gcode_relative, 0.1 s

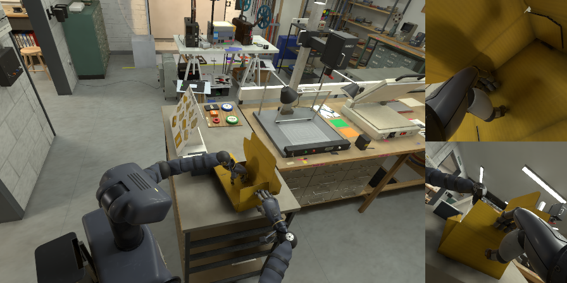R 630 30 951, 18 83 -53, 11 51 85, 53, tips 15 13 124, 21 81 125, 4 81 126, -12 81 122, -28 83 110. L 672 210 877, 0 -1 -100, -97 26 0, 43, tips 14 -17 124, 21 -75 125, 4 -75 125, -12 -77 121, -27 -79 109. Base. Camera 12 -384 1860, 47 62 -63, 83 -56 8

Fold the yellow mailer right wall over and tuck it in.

T1 G91 G1 X1.3 Y5.2 Z-2.9 A-0.4 B0.0 C0.0 S53.5
T2 G91 G1 X0.0 Y0.0 Z0.0 A0.0 B0.0 C0.0 S40.3
